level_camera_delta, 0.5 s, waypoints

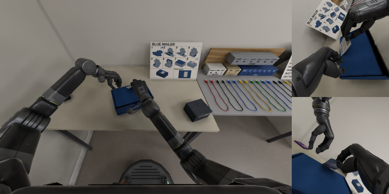R -78 455 474, -34 58 74, -24 -82 53, 0, tips 14 40 123, 23 50 124, 6 53 125, -10 43 56, -22 41 51. L -192 468 479, 0 100 1, -75 1 -67, 16, tips 15 -32 124, 21 -63 125, 4 -63 126, -13 -63 121, -28 -65 109. Base. Head 0 49. Camera 1410, 0 77 64, 100 0 0

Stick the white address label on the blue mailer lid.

R510536473508500503500t501508497i499497499m500498498r500499500l500500500 L532505512500500500501t500500500i500500499m500501500r500500501l500500500 B500500500 E500500
